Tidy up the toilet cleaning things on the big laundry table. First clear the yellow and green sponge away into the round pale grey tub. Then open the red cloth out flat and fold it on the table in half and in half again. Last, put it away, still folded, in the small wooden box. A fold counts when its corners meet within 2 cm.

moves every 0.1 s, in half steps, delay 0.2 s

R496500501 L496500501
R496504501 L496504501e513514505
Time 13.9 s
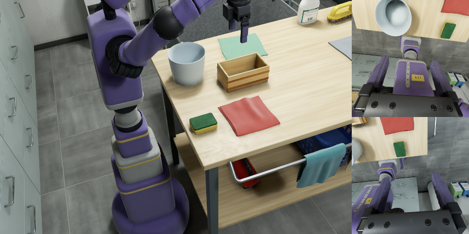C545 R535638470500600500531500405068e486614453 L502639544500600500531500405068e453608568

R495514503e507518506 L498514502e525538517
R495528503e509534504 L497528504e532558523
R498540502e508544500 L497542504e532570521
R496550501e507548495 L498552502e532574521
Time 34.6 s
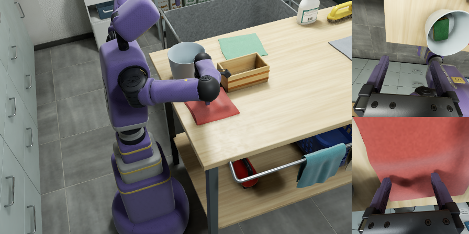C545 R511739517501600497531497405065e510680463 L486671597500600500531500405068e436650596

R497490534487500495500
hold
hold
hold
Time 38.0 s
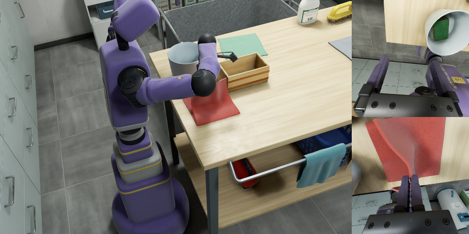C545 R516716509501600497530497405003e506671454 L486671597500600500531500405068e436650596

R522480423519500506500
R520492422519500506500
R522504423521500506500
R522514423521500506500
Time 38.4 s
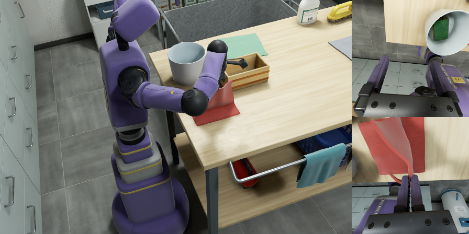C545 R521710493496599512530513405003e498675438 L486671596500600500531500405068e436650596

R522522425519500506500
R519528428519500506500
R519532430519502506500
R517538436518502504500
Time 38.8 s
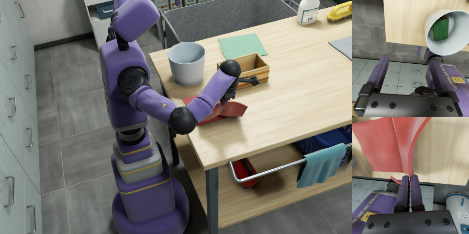C545 R526712478492596526529527408003e489682427 L486671596500600500531500405068e437650596

R516542442518500504500
R515544448516500503500
R511546455513500505500
R511548459513500505500
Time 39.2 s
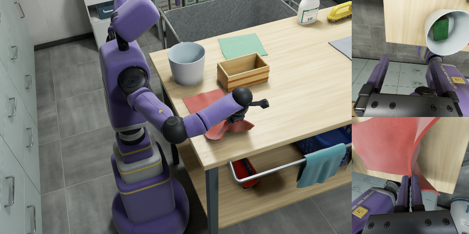C545 R531721462487590541527543414003e484686423 L486671596500600500531500405068e437650596

R510550463514502503500
R507550469512502502500
R506546473510500502500e523506515
R504540480
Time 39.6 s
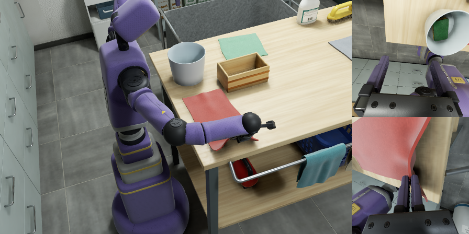C545 R534732452484584551525554420003e485688424 L486671596500600500531500405068e437650596

R502532488
R499518496
R496506499
hold
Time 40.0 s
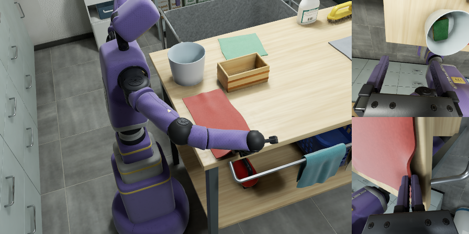C545 R535741448483581555525558422003e488690426 L486671596500600500531500405068e437650596

hold
R498496498498500500524
R498486498
R499464496
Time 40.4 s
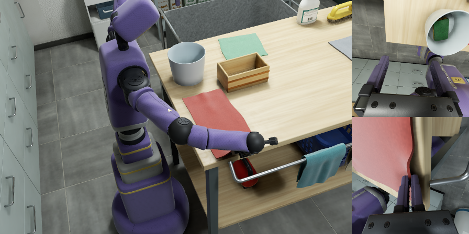C545 R535741448483581556525558422003e488690426 L486671596500600500531500405068e437650596

R496444501496500499514
R487448532489500496500
R479462563477500493508
R473472580471500492500
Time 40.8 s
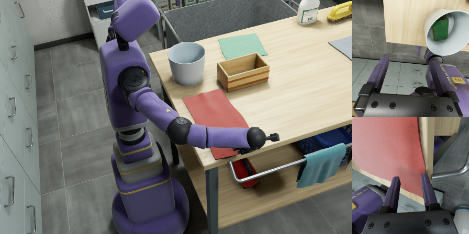C545 R535734447483582554525557422035e487689425 L487670596500600500531500405068e437650596

R470480588471500492508
R469486590471500490500
R469490590471498490504
R469494592473498492500e545480538
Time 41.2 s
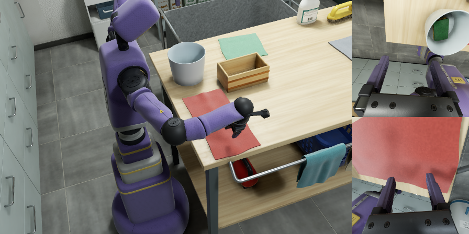C545 R530728463488592537527538412051e484686423 L486671596500600500531500405068e437650596

R466500593477500493500e553478548
R467508591479500494500e557478559
R467514591481498494503e559480569
R467516591483498494500
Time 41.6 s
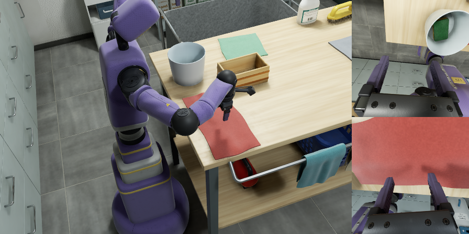C545 R524727483495599516530517406055e493683430 L486671596500600500531500405068e437650596

R465520589483498494500
R465522589483498494500
R465520589483498494500
R465520589483498494500
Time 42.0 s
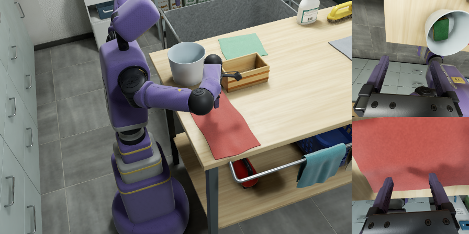C545 R517731503499600501531501405058e505679448 L486671596500600500531500405068e437650596

R468520583485498493503e512498617
R479512551491498496500
R491502514
R496500497
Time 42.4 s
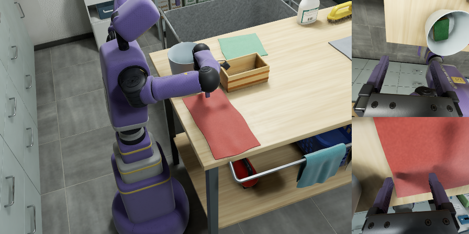C545 R510736523504599487532486406058e511678474 L486671597500600500531500405068e436650596

hold
hold
hold
hold
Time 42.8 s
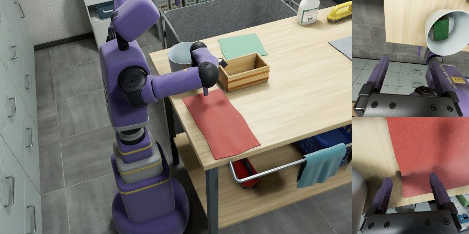C545 R510737525505599486533485407061e511678476 L486670596500600500531500405068e436650596

R499518494
R500536492502500498500
R500534492
R500522492
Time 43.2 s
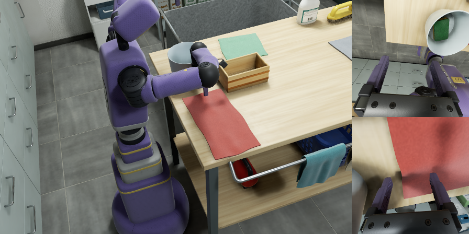C545 R510738525505599486533485407061e511679476 L486671597500600500531500405068e436650596

R500510490
R500502488
R503500484
R504498482500500500488
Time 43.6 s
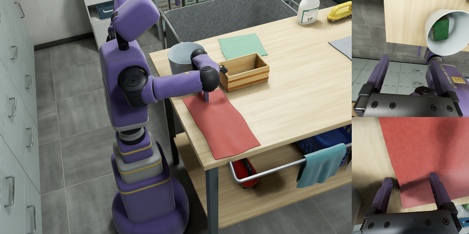C545 R510744523505599487533486407061e511682475 L486671597500600500531500405068e436650596

R503490486
R502478492500500500478
R499474494
R499476496498500500474
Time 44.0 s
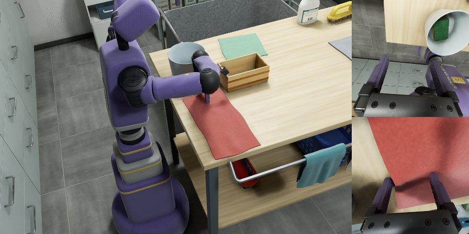C545 R511744521505599487533487406061e511682472 L486671597500600500531500405068e437650596

R498486500
R497496505500500500475
R494500507
R494500507
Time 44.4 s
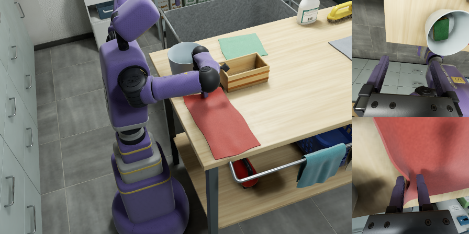C545 R511738520505599487533486407019e511679472 L486671597500600500531500405068e436650596

R495500503
R498500500
hold
hold
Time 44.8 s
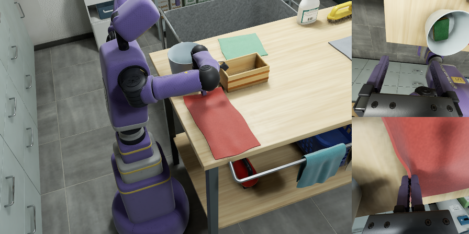C545 R510739522505599487533486407003e511679474 L486671597500600500531500405068e436650596

hold
R502468482504500501500
R507436467506502501500
R509428459505502503500
R511430455505500503500e484468448
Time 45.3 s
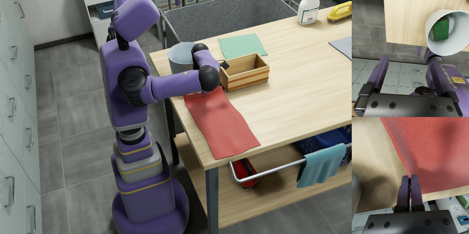C545 R511734520505599489533488406003e511678471 L486671597500600500531500405068e436650596

R514436450509500504500
R516444444511500504500
R517454436513500505500
R519460430515502505500
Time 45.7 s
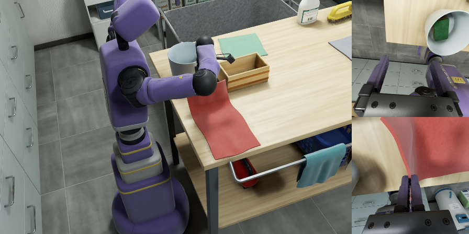C545 R514719510502600495532495406003e507672458 L486671597500600500531500405068e436650596

R521470429517502506500
R521478427517500506500
R522488425517500506500
R522498425517502506500
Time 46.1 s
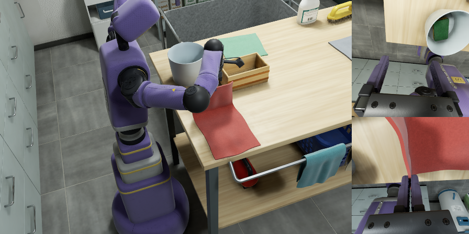C545 R519712495498600508532508405003e500673442 L486671596500600500531500405068e436650596

R524510425517502506500
R521520427517500506500
R521526429517500506500
R521530429517502506500
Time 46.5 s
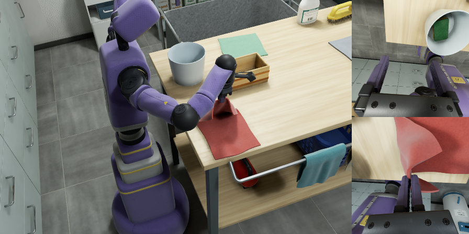C545 R524712481494598520530520407003e492679430 L486671596500600500531500405068e437650596

R520534435515502505500
R517538440515502505500
R515540448514500503500
R514542454514500503500
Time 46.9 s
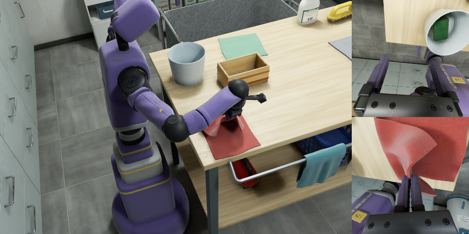C545 R530719464489594534528535411003e485684424 L486671596500600500531500405068e437650596

R511544457511502504500
R510546461512502502500
R509546467512500502500
R506544473508500502500
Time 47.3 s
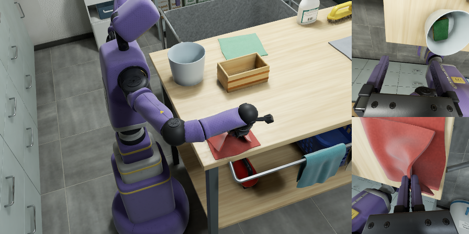C545 R533729454486589543526545415003e484687423 L486671596500600500531500405068e437650596

R502540482504500501500
R500532488
R499516496
hold
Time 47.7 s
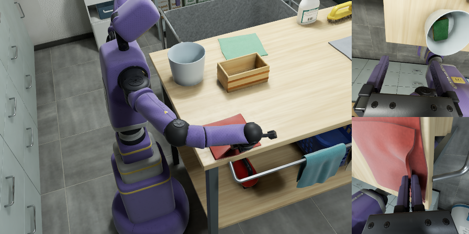C545 R535739449485586548526551418003e486690424 L486671596500600500531500405068e437650596

R498504500
hold
R498502498498500500524
R498496498
R498488498496498499500
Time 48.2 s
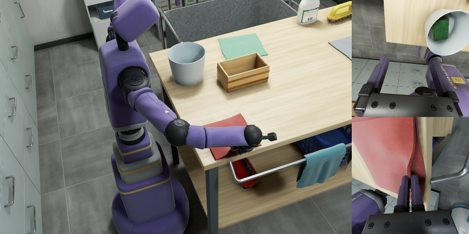C545 R535740448485586549526551418003e486690425 L486671596500600500531500405068e437650596

R498470498496486497500
R498458498495474493503e518484510
R501462504495468493500e521484517
R502470509495466493505e525484517
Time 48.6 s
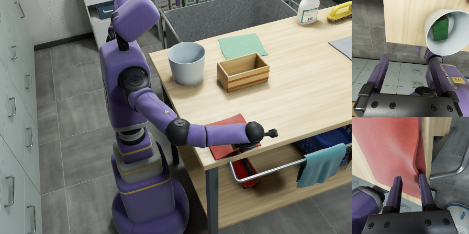C545 R535736448483587546533549419030e487689425 L487670596500600500531500405068e437650596

R504480511496466491500e523490519
R504486511496466491504
R501488513495466493500
R503490515495466493505
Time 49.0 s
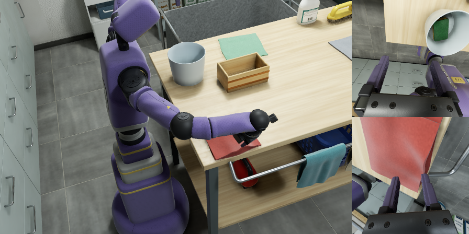C545 R537730449478590538556544429039e490686428 L486671596500600500531500405068e437650596

R507492518496466491500
R507492518496468491505
R505494517496468491500
R507496518496466491505
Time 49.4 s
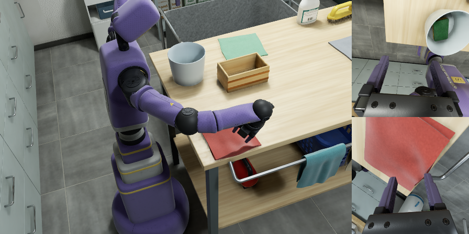C545 R539728452474592529575538445049e494685431 L486670596500600500531500405068e437650596

R507500518495466493500
R507502518495468493503
R508504518496468491500
R508506518496466491500
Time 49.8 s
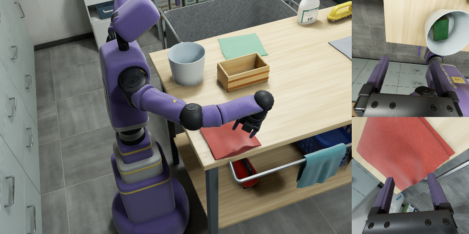C545 R541728456474595519589531466057e497684435 L486671596500600500531500405068e437650596

R508508518496466491500
R509510516496468491505
R509512516495468493500
R510514519495466493503
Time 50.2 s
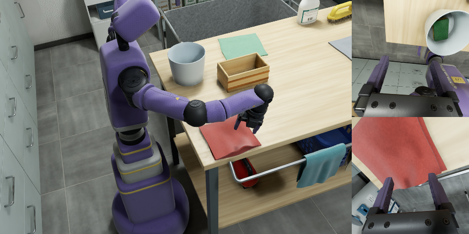C545 R543730460476597509596524489062e500684438 L486671596500600500531500405068e437650596

R510516519496466491500
R511516517496468491503e512496521
R511516517496468491500
R509514516498470491500
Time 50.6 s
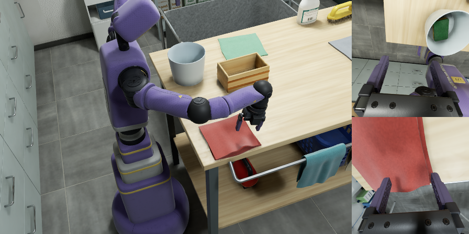C545 R546734464481598500597519514068e503685442 L486671596500600500531500405068e436650596

R504510511499480496500
hold
hold
hold
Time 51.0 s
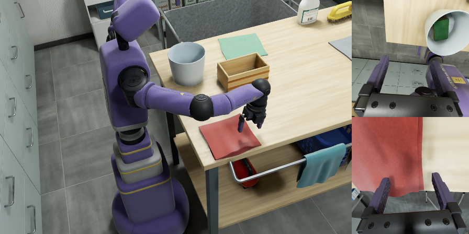C545 R549737467485599495594515531068e504685445 L486671596500600500531500405068e436650596

hold
hold
R496498501
hold
R496498501
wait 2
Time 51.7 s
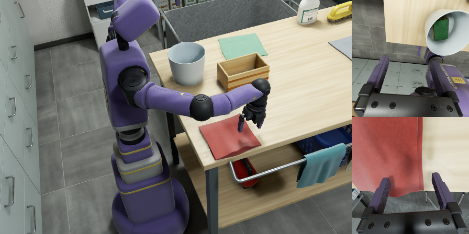C545 R549737467486599495594515531068e504685445 L486671596500600500531500405068e436650596

R492518498
R488536498
R491532496
R493520496
R486508497
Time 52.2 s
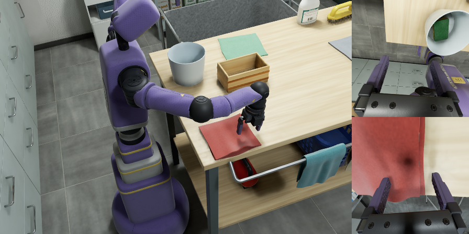C545 R548741467486599495594515531068e504687444 L486671596500600500531500405068e436650596

R480502496
R479500494
R481498494500500500486
R486490497
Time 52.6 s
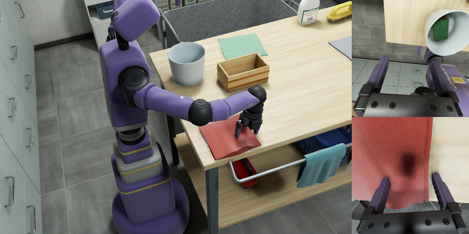C545 R546744466486599495594515531068e502688442 L486671596500600500531500405068e436650596

R494478499500500502471
R498474500
R498476502500500500466
R500486502
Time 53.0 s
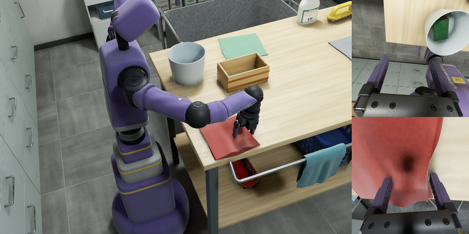C545 R543741465486599495594515531054e501687440 L486670596500600500531500405068e436650596

R504496501500500500475
R506500501
R505500503
hold
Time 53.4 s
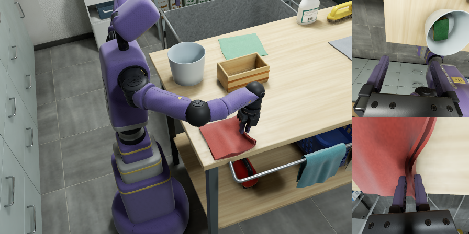C545 R544739465485599495594515531006e501686440 L486671596500600500531500405068e436650596

hold
hold
hold
R485476495502500490500
R471456490506500483500
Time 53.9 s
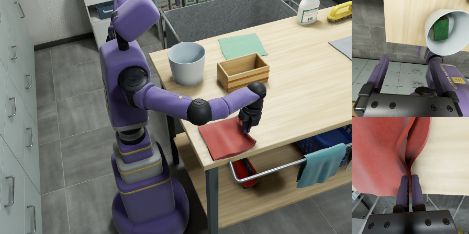C545 R545739466485599495594516531004e502686441 L486671596500600500531500405068e436650596

R460454488508500481500
R452460486508500479500
R448472483506500479500
R444484482506500479500
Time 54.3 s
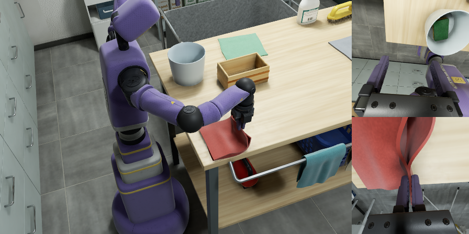C545 R539731463498600499595502531004e495684433 L486670596500600500531500405068e436650596

R442498484508500479500
R442510482508500479500
R444518482506500481500
R448522485506500483500e427522477
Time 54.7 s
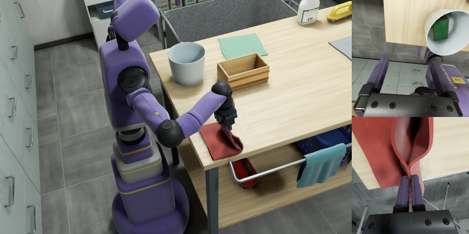C545 R527729460515599505594485530004e480686421 L486671596500600500531500405068e437650596

R457522489505498485500e434524484
R467520491505498487500
R473520492504500489500
R475522493504500491500
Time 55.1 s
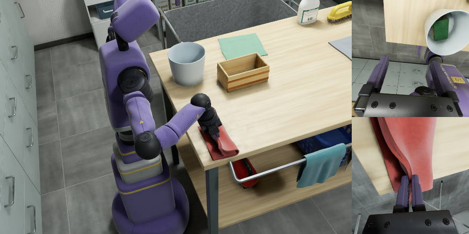C545 R517733456527596509591471530004e464691415 L486670596500600500531500405068e437650596

R477522493504500491500
R479520494502500490500
R485512495501500494500
hold
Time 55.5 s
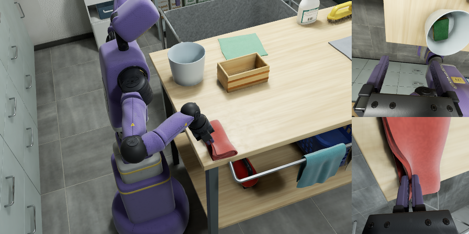C545 R512738455535593511588464529004e453694414 L486671596500600500531500405068e437650596

R498502500
hold
R498502500500500502523
R498498500
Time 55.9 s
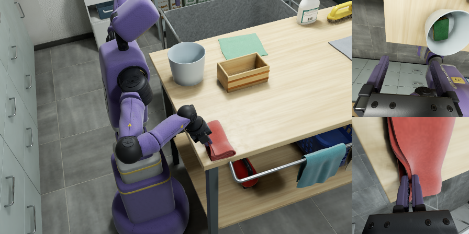C545 R511739454537592512588462529005e449694414 L486671596500600500531500405068e437650596

R500490500500500500500
R502466502
R504448509500502500503
R503458513501512506500
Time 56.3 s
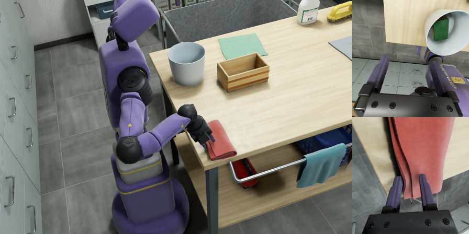C545 R511738454536593512588462529028e450694414 L486671596500600500531500405068e437650596

R503480515499522514503
R503492515501528516500
R501496515501530516504
R501500516500530518500
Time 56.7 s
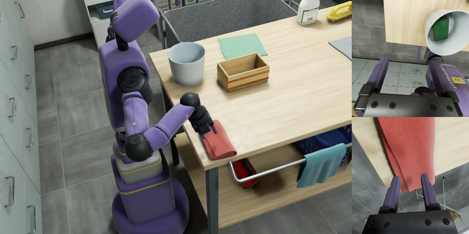C545 R512730457531595508593468518034e457692414 L486671596500600500531500405068e437650596

R502502519500530518503
R502502521501530516500
R500502520501530516503
R502502521501530516500
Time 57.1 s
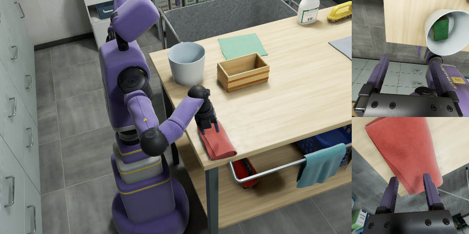C545 R513731461519598502598482495041e468689416 L486671596500600500531500405068e437650596

R501502523501530516504
R499502522503530517500
R500502518503528517500
R500500512500516510500
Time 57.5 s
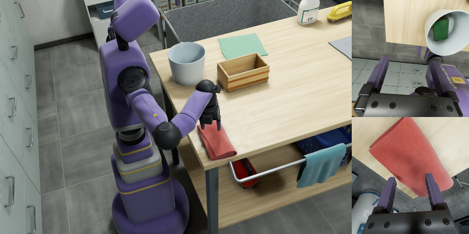C545 R514732466506600500596494472048e478688420 L486671596500600500531500405068e437650596

R499498504
hold
hold
R504520501
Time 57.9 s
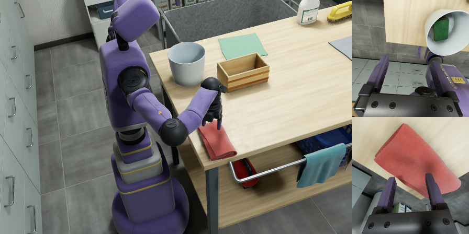C545 R514732468499600500593501462048e482687422 L486671596500600500531500405068e437650596

R508538502
R506534501
R502524500
R500518502
